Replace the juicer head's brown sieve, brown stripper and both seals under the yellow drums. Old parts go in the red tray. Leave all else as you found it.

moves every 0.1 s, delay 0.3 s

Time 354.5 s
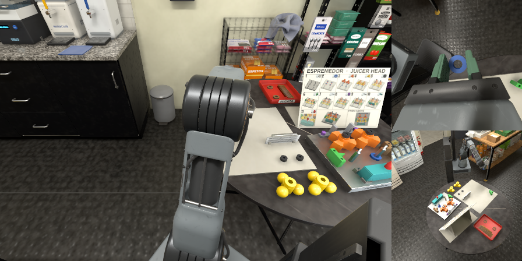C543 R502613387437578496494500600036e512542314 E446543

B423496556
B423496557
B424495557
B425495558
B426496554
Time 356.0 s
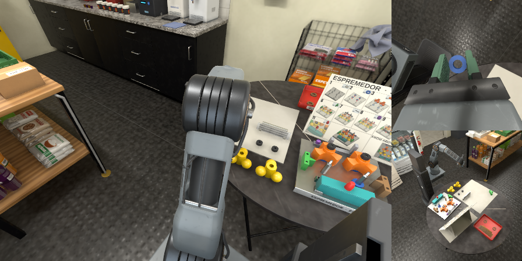C543 R501613387437578496494500600036e512542314 E446543

R501500500 B457498529
B462499526
B467499521
B471499519
B475499516
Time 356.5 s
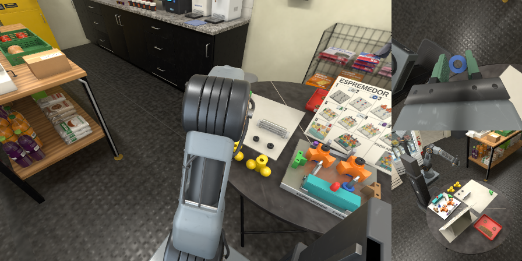C543 R501613387437578496494500600036e512542314 E446543

B480500511
R500500501 B485500508
B489500507
B494500505
hold
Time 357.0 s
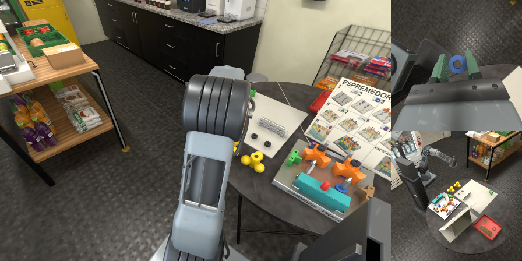C543 R502613387437578496494500600036e512542314 E446543

hold
hold
hold
B500500499
B500500494
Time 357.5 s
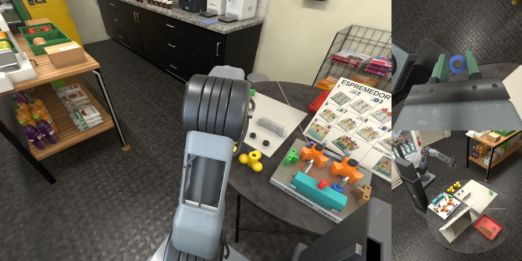C543 R502613387437578496494501600036e512542314 E446543

B500500488
B500500482
B500500476
R501500500 B500500469
B500500464
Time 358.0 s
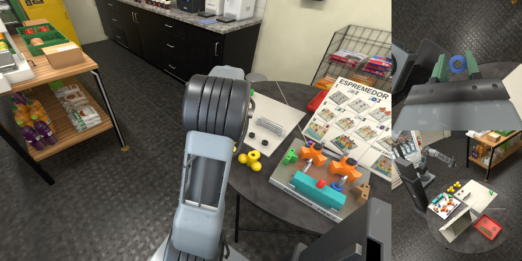C543 R502613387437578496494500600036e512542314 E446543

B500500458
B500500453
B500500447
B500500443
B499500438
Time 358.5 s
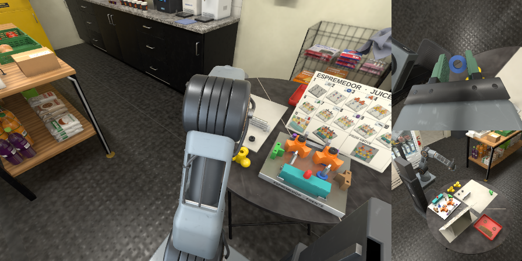C543 R502613387437578496494500600036e512542314 E446543

B499500434
R501500500 B500500429
B500500426
B500500423
B500500420
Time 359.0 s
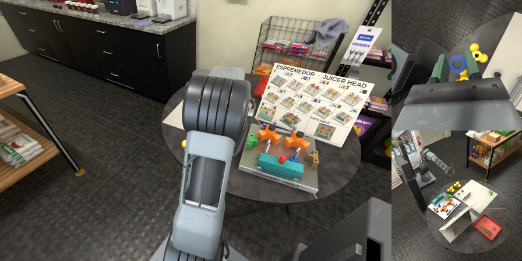C543 R502613387437578496494500600036e512542314 E446543

B500500417
B499500415
B499500413
B500500411
B500500411
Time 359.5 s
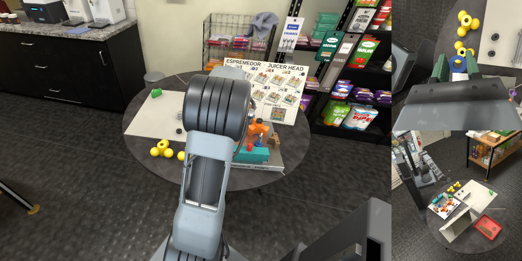C543 R502613387437578496494501600036e512542314 E446543

B499500411
B499500411
B500500411
B500500413
B500500415
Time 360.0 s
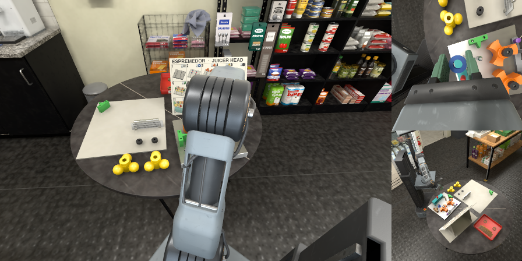C543 R502613387437578496494501600036e512542314 E446543

B500500417
B500500419
B499500423
B499499426
B500499429
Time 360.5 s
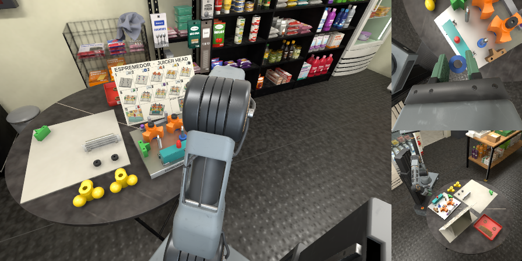C543 R502613387437578496494501600036e512542314 E446543

B500499433
B500499438
B500499443
B500499448
B499499454
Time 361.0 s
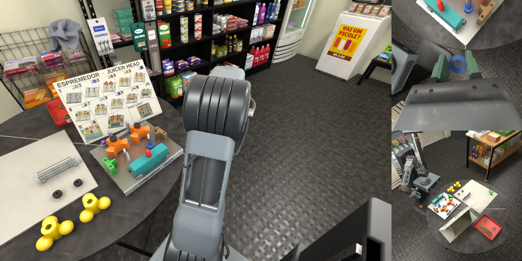C543 R502613387437578496494501600036e512542314 E446543

B499499459
R499500500 B500499464
B500499470
B500499477
B499499483
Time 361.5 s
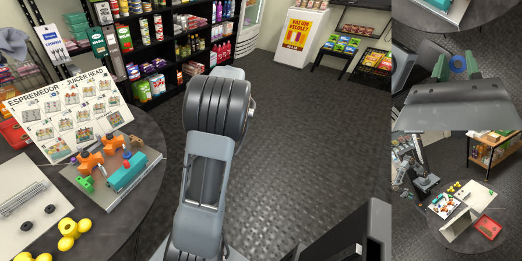C543 R502613387437578496494500600036e512542314 E446543

R499500500 B499499489
hold
hold
hold
B500500500 E507501
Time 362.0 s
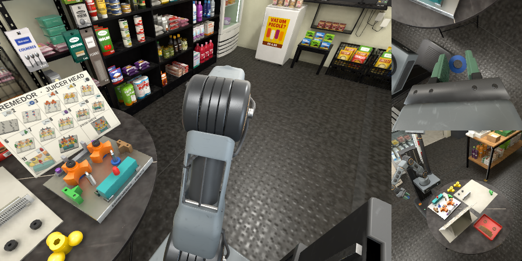C543 R502613387437578496494501600036e512542314 E446543

E529505
E561510
E592515
E608518
E604517
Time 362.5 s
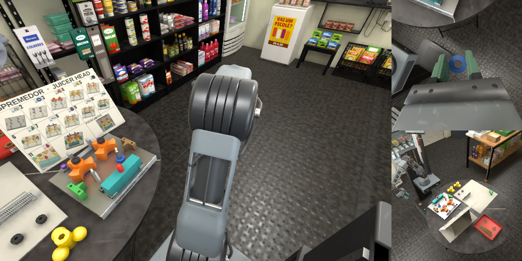C544 R511613387437578500500500600036e517542313 E449544

E580513
hold
hold
hold
hold
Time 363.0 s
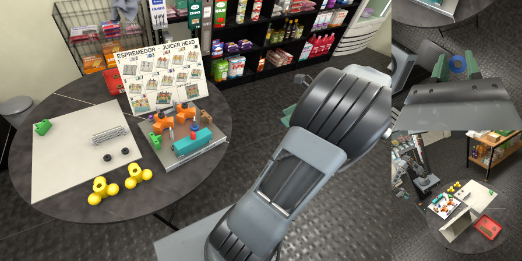C548 R584612365444578530547500588036e554540298 E477548

hold
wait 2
R492499501500498500500
R482499503500495500500
R469500506500492500500
R460502508500489500500
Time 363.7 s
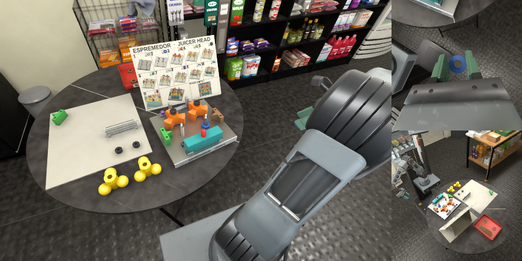C549 R589612362446578532551500586036e557540296 E480549

R456502509500488500500
R456502509500488500500
R457503509500489501500
R458504509500489501500
R458504509500488500500
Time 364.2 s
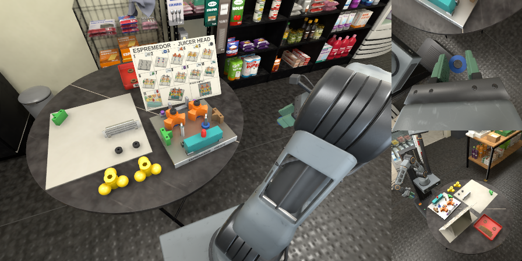C549 R573612365442578523538500593036e551539296 E480549

R458503509500488500500
R457502509500488500500
R457501510500489500500
R456501511500489500500
R456502511500488501500
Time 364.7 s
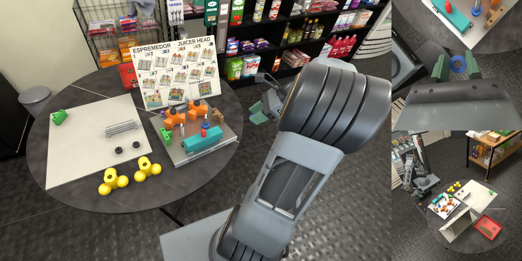C549 R551614370438578510517501599036e545538298 E480549

R456503509500488501500
R456503508501489501500
R457502508501489500500
R458501510500488500500
R458502511500488500500
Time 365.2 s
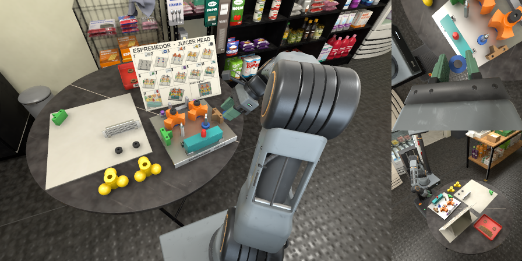C549 R527615375437578496495501600036e539539304 E480549

R457503512500489501500
R458507510500490501500
R461512508500492500500
R468516505500495500500
R475518503
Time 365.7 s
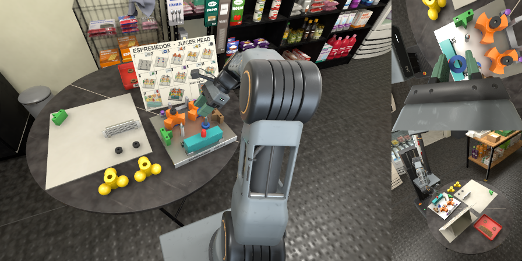C549 R505616381440578483474501597036e533543312 E480549

R483516502
R488512502
R493507501
R495505500
hold
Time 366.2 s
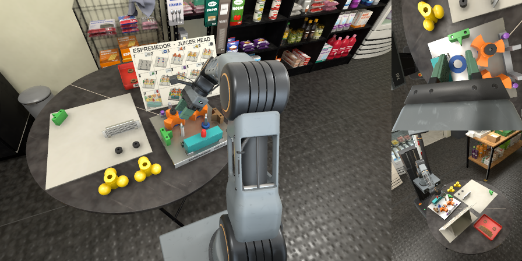C549 R489624383441578478466501594036e527547319 E480549

hold
hold
R501501500
R501504500
R501508500
R501511500
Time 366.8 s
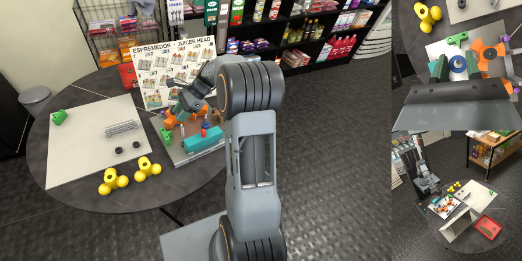C549 R487627383441578478466501594036e526548320 E480549

R501512499
R500511499
R500509500501501500500
R500507500
R500505500
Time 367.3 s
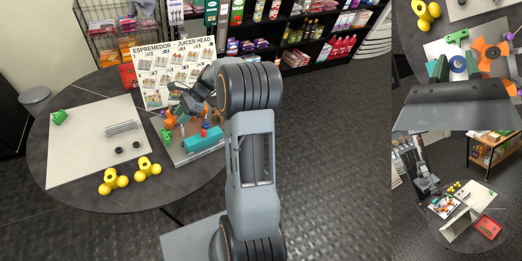C549 R487631383441578478466501594036e526549322 E480549

R500504500
R500503500
R500502499
hold
hold
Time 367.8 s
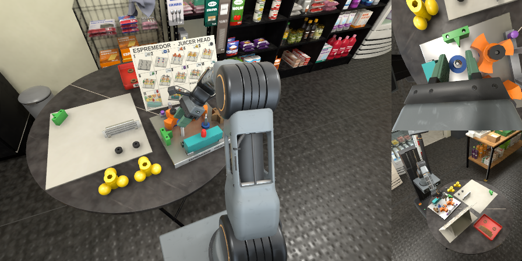C549 R487635383441578480467500594036e526550323 E480549

hold
R500502500
R500504500
R500505500
R499506500
R499508500
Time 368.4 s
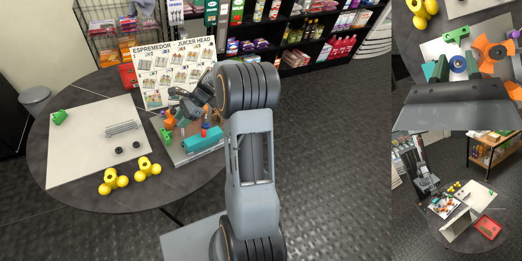C549 R487635383441578480467500594036e526550323 E480549

R500508500
R501507501
R501507501
R500508500
R500508500
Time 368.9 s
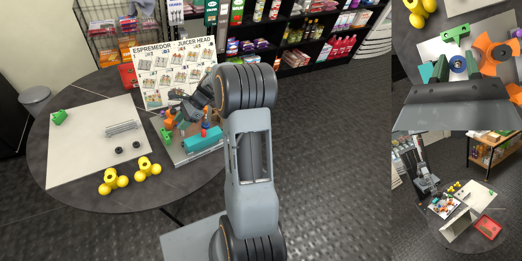C549 R487639383441578479467500594036e525551325 E480549

R500507500
R499507500
R499508499
R500508499
R500508499
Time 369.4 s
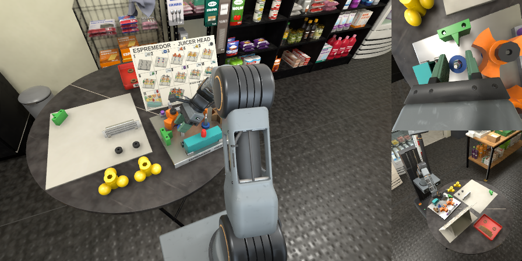C549 R487643383441578479467500594036e525553326 E480549

R500508500
R500507500
R500507501
R500506501
R500505501
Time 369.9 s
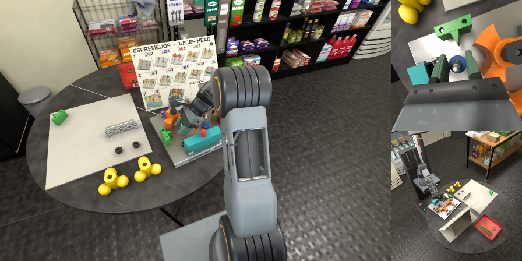C549 R487647383441578479467500594036e525554328 E480549

R500502500
hold
hold
R500500500
R500501501499499500500
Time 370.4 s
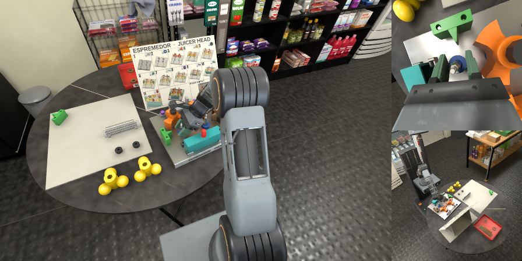C549 R487650383441578479467500594036e525556330 E480549

R500503501
R500504500500500500500
R500503500
R500503500
R500503500
R500503500
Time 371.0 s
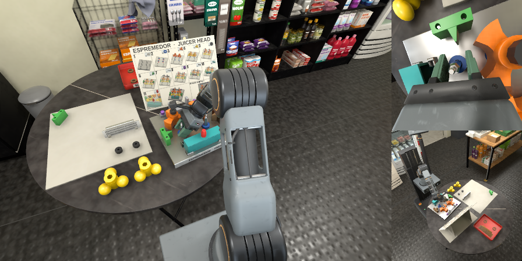C549 R487651383441578479466501594036e525556330 E480549

R500503500
R500503500
R500503500
R500503500
hold
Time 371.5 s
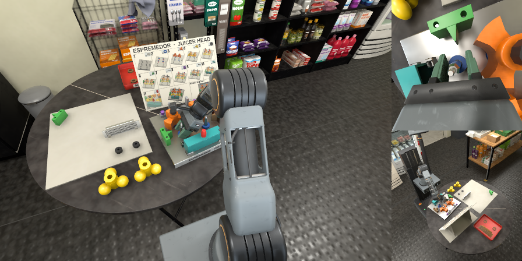C549 R487652383441578479467500594036e525557331 E480549

hold
R500501499
R500500499500500500515
R500499499500500500509
hold
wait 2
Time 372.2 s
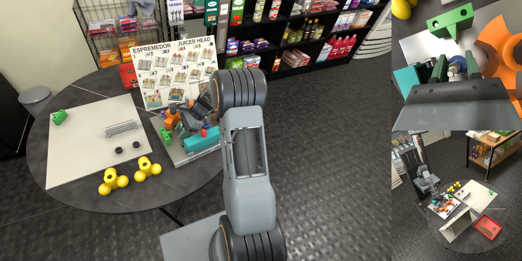C549 R487653383441578479467500594036e525557331 E480549

hold
hold
hold
R500495500
R501491500
R501488500
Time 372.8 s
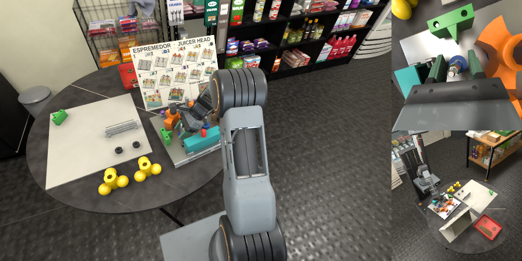C549 R487653383441578479467500594045e525557331 E480549

R500488501
R499488501
R499489500
R499493500
hold
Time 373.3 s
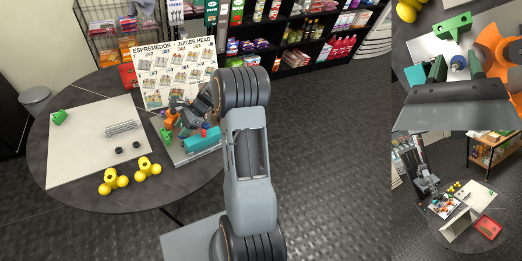C549 R487648383441578479467500594045e525555329 E480549

R500500500
hold
R501499500
R501493500
R501485501
R500476501
R499469500
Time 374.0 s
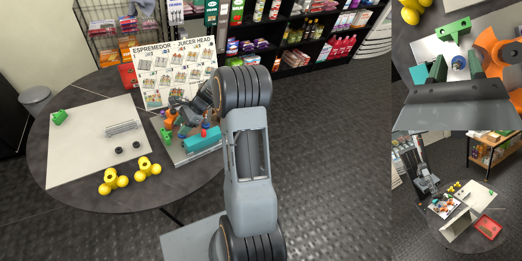C549 R487645383441578479467500594045e525554328 E480549

R498464499
R498466497500500499504
R495475491502499496500
R489485483503498492500
R483494477504497489500
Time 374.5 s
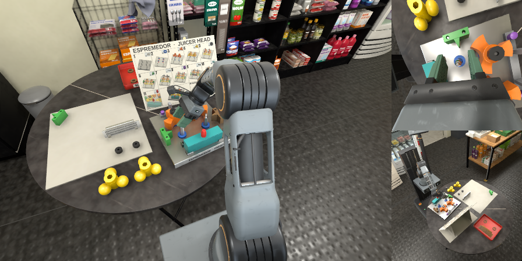C549 R486632383441578479467500594045e526549322 E480549

R479500474505496488500
R477502472506496488500
R477502471506497488503
R478501472506497488500
R479501473506497488500
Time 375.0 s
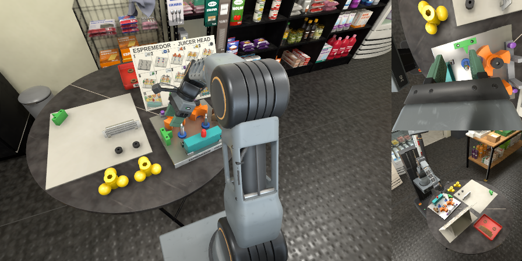C549 R480625374454587482463500593049e522543311 E480549

R478501473505497488500
R477502472505497488504
R479505474505497488500
R482508476505497489500
R485517481504498491500
